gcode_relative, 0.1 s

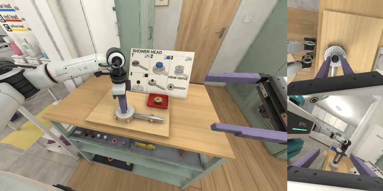R 380 -88 296, -7 100 -7, 94 9 34, 128. L 470 228 76, 0 0 -100, 94 35 0, 39. Camera 151 25 463, 73 22 -64, 29 -96 0

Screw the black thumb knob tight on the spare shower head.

T2 G91 G1 X0.0 Y0.0 Z0.0 A0.0 B0.0 C0.0 S15.3
